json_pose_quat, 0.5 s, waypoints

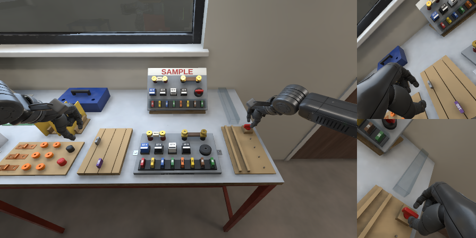R 569 -318 63, 0 0 -100, 100 1 0, 9, tips 15 29 124, 15 64 125, 6 43 74, -10 40 66, -22 39 60. L 429 336 159, 0 0 -100, -100 -1 0, 19, tips 15 -23 124, 15 -71 126, 6 -43 74, -10 -40 66, -21 -39 59. Base. Head 0 40. Camera 101 0 517, 73 0 -68, 0 -100 0
{"right": {"position": [0.569, -0.318, 0.063], "rotation": [0.000, -0.702, -0.712, 0.001], "gripper": 0.009, "thumb": [0.015, 0.029, 0.124], "index": [0.015, 0.064, 0.125], "middle": [0.006, 0.043, 0.074], "ring": [-0.010, 0.040, 0.066], "little": [-0.022, 0.039, 0.060]}, "left": {"position": [0.429, 0.336, 0.159], "rotation": [0.001, -0.709, 0.705, 0.002], "gripper": 0.019, "thumb": [0.015, -0.023, 0.124], "index": [0.015, -0.071, 0.126], "middle": [0.006, -0.043, 0.074], "ring": [-0.010, -0.040, 0.066], "little": [-0.021, -0.039, 0.059]}, "base": [0.000, 0.000, 0.000], "head": [0.000, 0.697]}

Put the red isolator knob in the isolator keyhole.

{"right": {"position": [0.570, -0.317, 0.049], "rotation": [0.000, -0.705, -0.709, 0.002], "gripper": 0.010, "index": [0.015, 0.065, 0.125], "middle": [0.006, 0.043, 0.075], "little": [-0.021, 0.039, 0.060]}, "left": {"position": [0.429, 0.336, 0.158], "rotation": [0.001, -0.709, 0.705, 0.001], "thumb": [0.015, -0.023, 0.125], "index": [0.015, -0.070, 0.126], "middle": [0.006, -0.043, 0.075]}}
